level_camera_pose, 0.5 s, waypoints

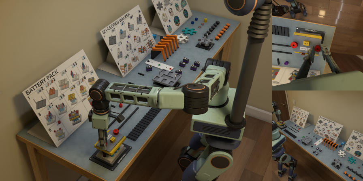R -130 1060 1005, 0 100 0, -12 0 -99, 26. Base. Camera 1173, 0 61 79, 100 -1 0
R467765501500600500488500401026 B500500500

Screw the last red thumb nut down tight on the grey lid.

R467765501500600500574500432029
